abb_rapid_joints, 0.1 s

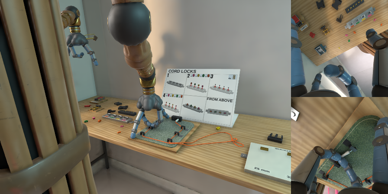R joints 12 -1 -28 72 -1 -70 128, 477 -126 16, 1 -1 -100, -37 -93 0, 0, tips 0 -8 163, 135 0 167, 0 8 164, -133 0 167. L joints 8 9 4 106 -1 -115 78, 578 341 344, 0 0 -100, 0 -100 0, 195, tips 0 110 179, 144 0 159, 0 -110 179, 26 0 114. Torso joints 726. Base. Camera -325 -431 419, 89 36 -27, 36 -93 -8
T_ROB_R: MoveAbsJ [12.0,-1.1,-27.7,71.6,-1.0,-70.2,127.8], vmax, fine, tool0;
T_ROB_R: g_MoveTo 0.0;
T_ROB_R: Set_thumb [0.0,-7.6,163.3];
T_ROB_R: Set_index [134.9,-0.2,166.8];
T_ROB_R: Set_middle [0.1,8.5,163.8];
T_ROB_R: Set_ring [-133.3,0.1,167.0];
T_ROB_L: MoveAbsJ [8.1,9.3,3.8,106.0,-0.6,-115.3,77.9], vmax, fine, tool0;
T_ROB_L: g_MoveTo 195.4;
T_ROB_L: Set_thumb [0.0,110.0,178.8];
T_ROB_L: Set_index [144.4,0.0,159.1];
T_ROB_L: Set_middle [0.0,-109.9,178.8];
T_ROB_L: Set_ring [26.0,0.0,113.9];
Set_torso [725.7];
Set_base [0.0,0.0,0.0];

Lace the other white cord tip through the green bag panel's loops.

T_ROB_R: MoveAbsJ [11.7,-0.7,-27.9,71.3,-0.7,-70.4,128.1], vmax, fine, tool0;
T_ROB_R: g_MoveTo 0.6;
T_ROB_R: Set_thumb [0.0,-5.0,161.5];
T_ROB_R: Set_index [138.8,-0.2,163.5];
T_ROB_R: Set_middle [0.1,4.4,161.0];
T_ROB_R: Set_ring [-132.9,0.1,167.3];
T_ROB_L: Set_thumb [0.0,109.8,178.8];
T_ROB_L: Set_index [146.4,0.0,157.6];
T_ROB_L: Set_ring [26.1,0.0,113.6];
Set_base [0.0,0.1,0.0];
